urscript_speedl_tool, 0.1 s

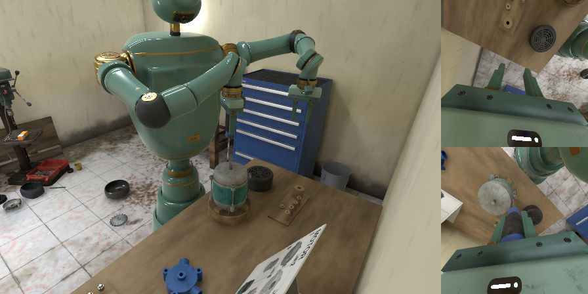R 39 364 821, 0 100 0, -26 0 97, 29. L 313 365 932, 0 100 0, -91 0 41, 40. Base. Camera 676, 1 47 88, 100 -1 0

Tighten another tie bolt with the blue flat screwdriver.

speedl(in_tool([-0.003, 0.014, 0.000, -0.01, 0.00, -2.21]), a=5) # right
rq_move(211) # right
speedl(in_tool([0.000, 0.000, 0.000, 0.00, 0.00, 0.00]), a=5) # left
rq_move(163) # left
set_base([0.000, 0.000, 0.00])
